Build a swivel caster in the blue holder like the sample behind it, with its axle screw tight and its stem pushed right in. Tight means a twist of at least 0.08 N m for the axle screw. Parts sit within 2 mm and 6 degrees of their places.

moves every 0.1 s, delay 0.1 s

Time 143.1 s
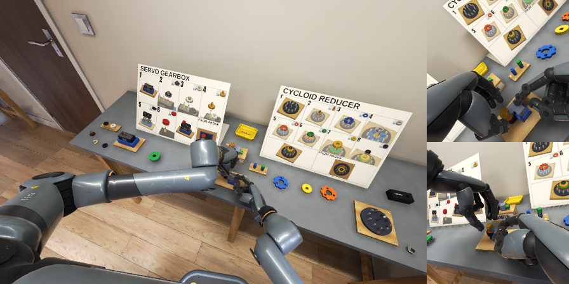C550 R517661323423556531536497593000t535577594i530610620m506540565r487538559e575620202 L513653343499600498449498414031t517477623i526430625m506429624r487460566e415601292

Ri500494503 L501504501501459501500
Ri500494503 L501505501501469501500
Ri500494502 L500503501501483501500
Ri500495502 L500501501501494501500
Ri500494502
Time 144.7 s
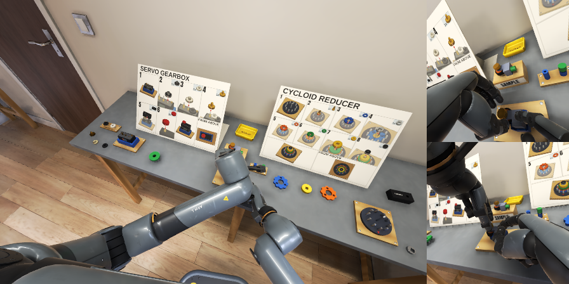C550 R517661323423556531536497593000t535577594i530610620m506540565r487538559e575620202 L513654343500600499512499401031t517477623i526430625m506429624r487460566e442623269

Ri500494502
Ri500494502
Ri500494502
Ri500494502 L500501501t500496500i500504500m500504500
Ri500494502 L500504500t500495500i499505500m500505500e497499503
Ri500494502 L500505500i499505500e495498504
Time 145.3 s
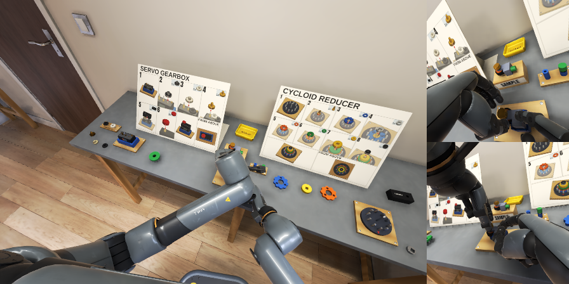C550 R517661323423556531536497593000t535577594i530610620m506540565r487538559e575620202 L513654343500600499512499401029t517476623i526430625m506430624r487460566e444624267

Ri500494502 L500504501t500496500i499506500m500505500e497499503
Ri500494502 Lt500497500m500505500
Ri500494502 Lt500496500
Ri500494502 L500500501500502500500t501496499i500502499m500501499
Ri500494502 L500500501500509500500t502486496i500506498m500504498r500500498
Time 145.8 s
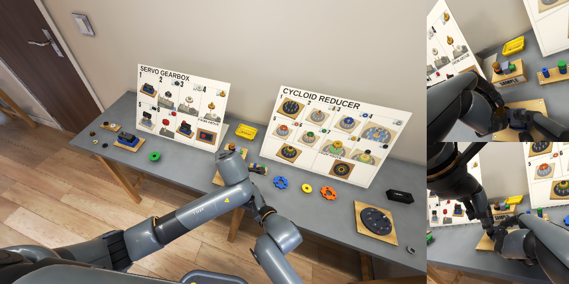C550 R517661323423556531536497593000t535577594i530610620m506540565r487538559e575620202 L513656342500600499512499401016t516471624i525438625m506438624r487460566e442623268

Ri500494502 L499500500499518500500t502481493i499509496m500507496r500500497
Ri500494502 L499499501499528500500t502480493i499510497m500507497
Ri500494502 L500499501500535500500t502481493i499512496m500506497r500500497e466490511
Ri500494502 L500498501500539499500t502480492m500507497r500500497
Ri500494502 L500498501500541499500t502481493m500506498
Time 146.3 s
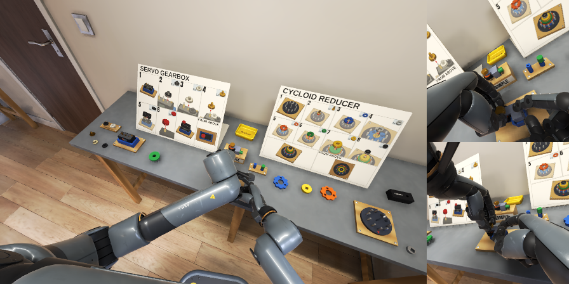C550 R517661323423556531535497593000t535577594i530610620m506540565r487538559e575620202 L513656342499600499474499403011t517467623i525439624m506441623r487460563e432621271

Ri500494502 L500499501500542499500i499513496m500507498r500500497
Ri500494502 L500499502500541499500t502483494
Ri500494502 L501499502499539499500t502484495i499511497m500506498r500499497
Ri500494502 L501499501499537500500t501486496i499509497m500505498
Ri500494503 L501499500500535500500t501489497i499508498m500503499r500499498
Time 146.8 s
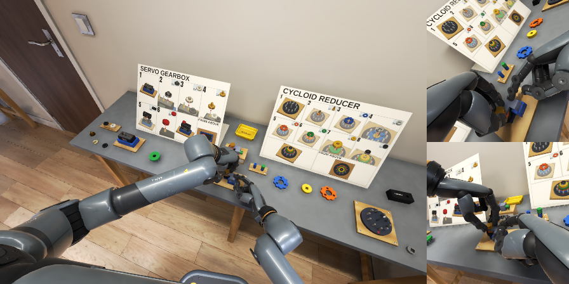C550 R517661323423556531536497593000t535577594i530610620m506540565r487538559e575620202 L513656343499600500415499447010t517467623i525439625m506441623r487459559e417609283

Ri500494503 L501500500500534499500t500492498i500506498m500501500r500499499
Ri500494502 L501500500499533499500t499494498i500505498m500499500r500499499
Ri500493502 L501500500499532500500t498496499i500504499r500499499
Ri500493502 L500499501499532500500m500501499r500499500
Ri500494502 L500499501499533500500t498493498m500504498
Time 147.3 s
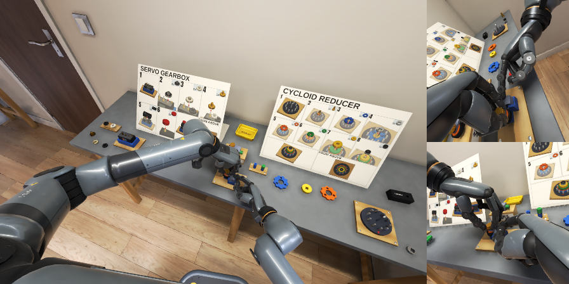C550 R517661323423556531536497593000t535577594i530610621m506540565r487538559e575620202 L513656342499600501400499506012t518468623i525441624m506439624r486458557e417597297

Ri500494502 L500500501499534500500t499491497i500504498
Ri500494502 L500500501500536500500i500504499m500505499
Ri500494502 L501500501500539500500t498491498
Ri500494502 L501500502500540501500t497488497i500505499m500507498
Ri500494502 L500501501500542501500t497488497m500505498
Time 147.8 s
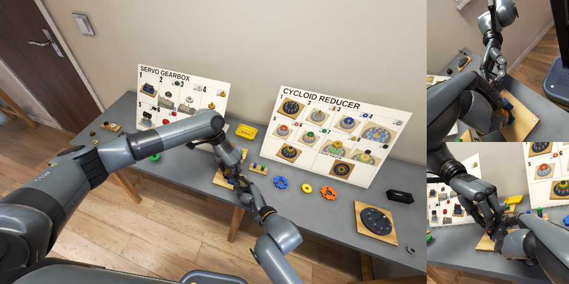C550 R517661323423556531536497593000t535577594i530610621m506540565r487538559e575620202 L513655342500600501424500565011t518468623i525441624m506440624r486457557e429592307

Ri500494502 L500502500500541501500t497490497i500504498m500503498r500500499e540485515
Ri500494501 L500502500500540501500t498494498i500503499m500502499
Ri500494501 L500502500500536501500t497496499i500501500m500501500r500501500
Ri500494502 L501502500500529501500t498496499m500502499r500501502
Ri500493502 L501501500500520501500i500501500
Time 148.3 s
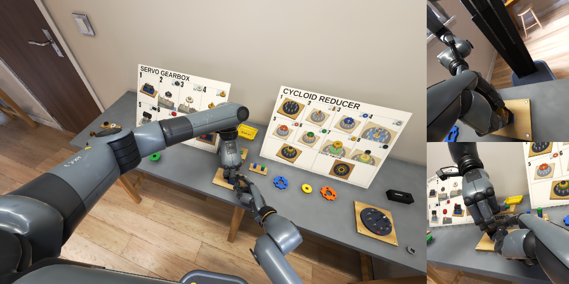C550 R517661323423556531536497593000t535577594i530610620m506540565r487538559e575620202 L513656343502600501480499598012t517469623i525442624m506440624r486457556e448585313

Ri500493502 L501501500500511501500t499497499i500500499m500501499r500501503
Ri500493502 L500501500r500501503
Ri500492503 Lt500497499i500501500r500501503
Ri500492503 Lt500494499i500502500
Ri500492503 Lt500495499
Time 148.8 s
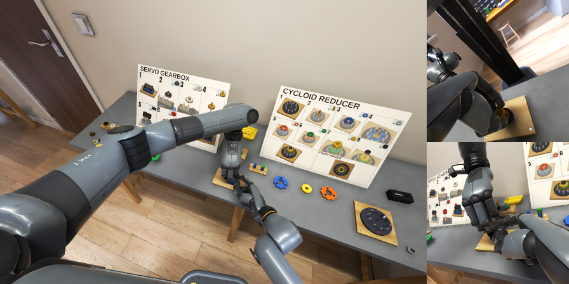C551 R517661323423556531536497593000t535577594i530610620m506540565r487538559e575620202 L513656342501600501505499600014t516471624i525440624m506440624r487459561e453584313

Ri500493503 L500500500t500499500i500500499r500500499
Ri500494502 L500499500500497501500t500501500i500499499m500499500
Ri500494502 L500496500500488501500t500502500i500498500m500498500
Ri500494502 L500494500500477500500t500502500i500497500m500497500e478501501
Ri500494502 L500494500500465500500t500502499i500496500m500497500e466504498
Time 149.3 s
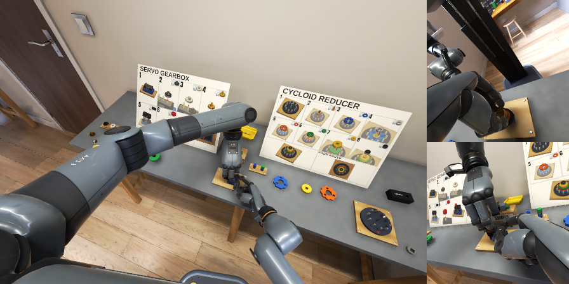C550 R517661323423556531536497593000t535577594i529610621m506540565r487538559e574620202 L513655342500600501493499600017t516473624i525439624m506439624r487459560e451585313

Ri500494502 L500496500500456500500t500506499i501492500m500493500r500500501e457509493
Ri500494502 L500498500500451499500t501504500i501492501m500493501r500500504e453512488
Ri500494502 L501499500500449499500m500494501r500500505
Ri500494502 L501499500500449499500r500500504
Ri500494502 L502499500500449499500r500500503
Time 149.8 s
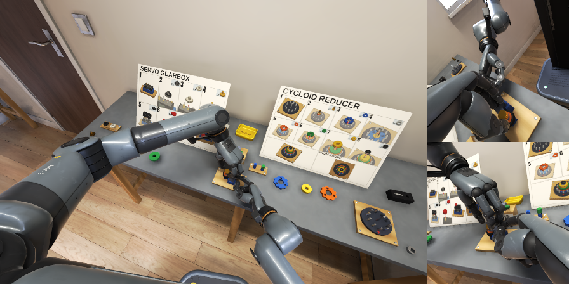C550 R517661323423556531536497593000t535577594i530610621m506540565r487538559e575620202 L513653342499600501421498561030t517477624i526430625m506430624r487459564e430589309

Ri500494502 L502500501500451500500
Ri500494502 L501500501500453499500
Ri500494502 L500500503501453499500
Ri500494502 L499501503501452499500e490527469
Ri500494502 L499502502501450500500
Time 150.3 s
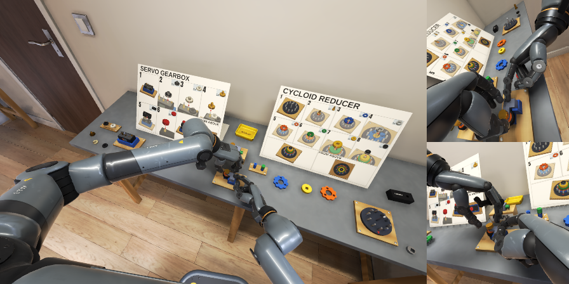C550 R517661323423556531536497593000t535577594i530610621m506540565r487538559e575620202 L513652342498600500403498476031t517477624i526430625m506430624r487459566e413595297

Ri500494502 L499501501501449500500
Ri500494502 L500501500501448500500
Ri500494502 L500502500501448500500
Ri500494502 L501502501501450501500
Ri500494502 L501502501501454501500
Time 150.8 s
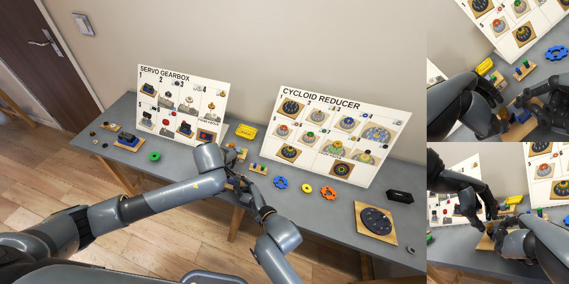C550 R517661323423556531536497593000t535577594i530610621m506540565r487538559e575620202 L513653342500600498461498408031t517477624i526430625m506430624r487459567e421614280

Ri500494502 L501504501501464501500
Ri500494502 L500505501501474501500
Ri500494502 L500503501500487501500
Ri500494502 L500501501500496501500
Ri500494502
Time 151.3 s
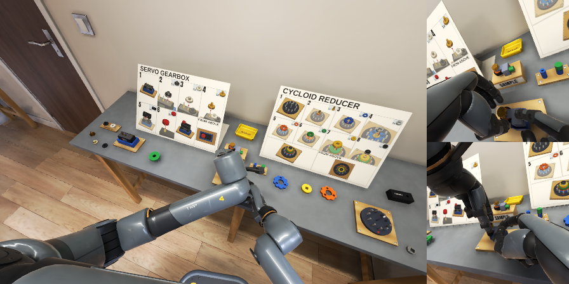C550 R517661323423556531536497593000t535577594i530610621m506540565r487538559e575620202 L513654342500600499509499400031t517477624i526430625m506430624r487459567e437621274

Ri500494502
Ri500494502 L500502501t500495500i500505500m500504500
Ri500494502 L500505502t500490500i499510500m500509500
Ri500494502 L500507502t500494499i500503499m500502499
Ri500494502 L501505501t500499500i500502500m500501500
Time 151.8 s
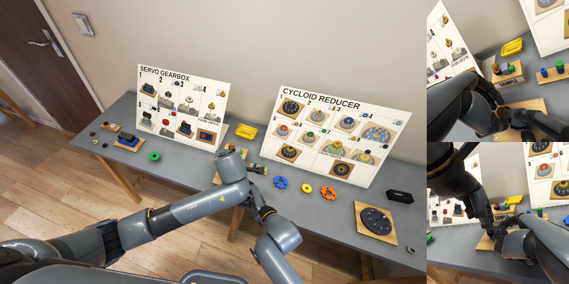C550 R517661323423556531536497593000t535577594i530610621m506540565r487538559e575620202 L513655343500600499509499400019t517471624i525436625m506435625r487459567e437621274

Ri500494502 Lt500501500i500504500m500504500
Ri500494502 Lt500501500i500504500m500504500
Ri500494502 L500500501500502500500t500501500i500504500m500505500
Ri500494502 L500500501500507500500t501490497i500505498m500503498r500500499e490497504
Ri500494502 L500500500500514500500t503476492i499512496m500509496r500500497
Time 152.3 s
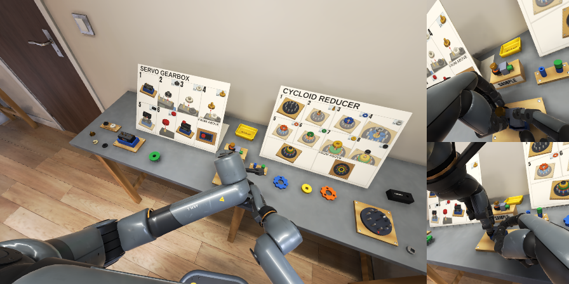C550 R517661323423556531536497593000t535577594i530610621m506540565r487538559e575620202 L513656343500600499508499400017t517472623i525439625m506439624r487459567e437621274

Ri500494502 L500500500500520500500t504467486i499516493m500513493
Ri500494502 L500500501500523500500i499517493r500500497
Ri500494502 L500500501500524500500t504468485i499518492m500513493r500500497
Ri500494502 L500499501500525500500t502469486m500512494
Ri500494502 L501499502499525500500t501471487r500500497
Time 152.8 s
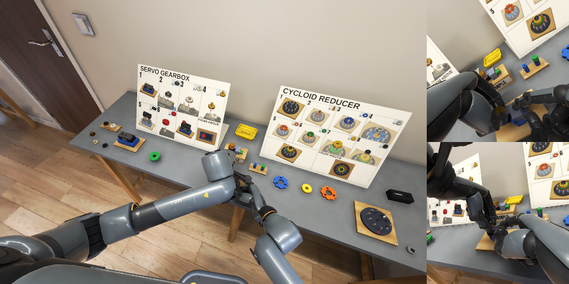C550 R517661323423556531536497593000t535577594i530610621m506540565r487538559e575620202 L513656342499600500468499405009t519466622i525440624m506442623r487459562e427617276

Ri500494502 L501500502499525499500t500472488i499518493m500510495e480484514
Ri500494502 L501500501500525499500t500474489i499516494m500509496r500500497
Ri500493502 L500500501500524500500t499476490i499515494m500508496
Ri500493502 L500500501500520500500t498478491i499513495r500499498
Ri500493502 L500500501500515499500t496479492m500506497
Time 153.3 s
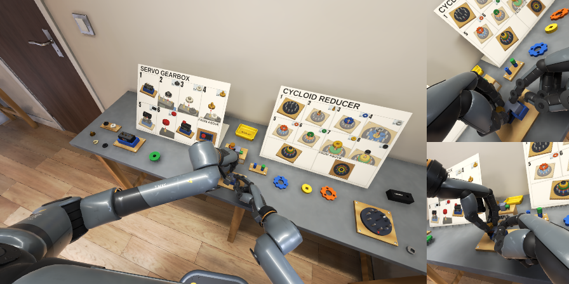C550 R517661323423556531536497593000t535577594i530610620m506540565r487538559e575620202 L513656343499600500431499428009t521467623i525439625m506442623r487459558e418610283

Ri500493502 L501500500499509499500t495480493m500505498r500499499
Ri500493502 Lr500499499
Ri500493503 Lt496481492m500504498r500499499
Ri500493503 Lt497481493
Ri500493503 L501501500i499515495m500503499
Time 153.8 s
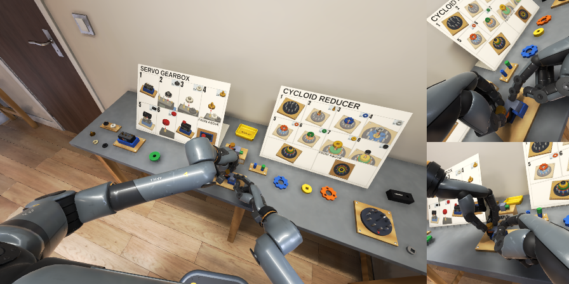C551 R517661323423556531536497593000t535577594i530610620m506540565r487538559e575620202 L513656343499600500424500435010t516467623i525438625m506443622r486458557e415607285

Ri500493502 Lt501488496i499510497m500502499
Ri500494502 Lt500497499i500502499m500501500
Ri500494502 Lt500501500i500499500m500499500
Ri500494502 Lt500501500i500498500m500498500
Ri500494502 Lt500501500i500497500m500498500
Ri500494502 Lt500502500i500497500m500498500
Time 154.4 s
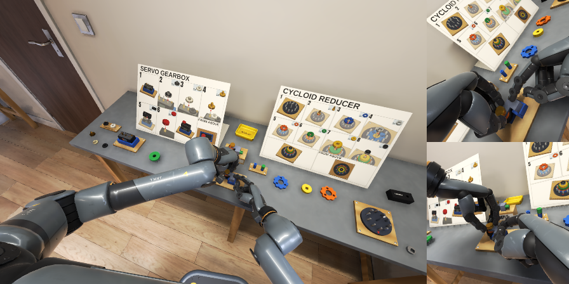C550 R517661323423556531536497593000t535577594i530610621m506540565r487538559e575620202 L513656343500600500423500436014t515470623i525436625m506441623r486457556e415607285

Ri500494502 Lt501506500i501493500m500492500r500501503
Ri500494502 Lt502509500m500488501r500502506
Ri500494502 Lt502506501r500502507
Ri500494502 Lm500496501r500501506
Ri500494502 L500499501r500500504
